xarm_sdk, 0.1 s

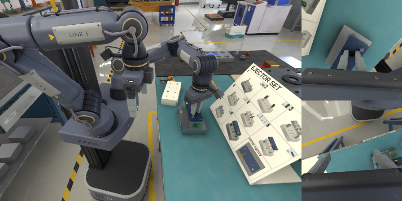R 302 -243 280, 0 0 -100, 0 100 0, 110. L 500 -59 111, 0 0 -100, -76 -65 0, 17. Base. Camera 433 -616 589, -19 76 -62, 97 22 -2
right.set_servo_cartesian([302.2, -243.0, 280.3, 180.0, -0.1, 180.0])
right.set_gripper_position(850)
left.set_servo_cartesian([500.2, -59.5, 110.8, -179.9, -0.1, -49.8])
left.set_gripper_position(130)
base.move(0.0, 0.0, 0.0)

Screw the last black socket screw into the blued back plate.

right.set_servo_cartesian([302.3, -242.5, 280.5, 180.0, -0.1, 180.0])
left.set_servo_cartesian([499.1, -59.1, 110.1, -180.0, 0.1, -49.5])
left.set_gripper_position(208)
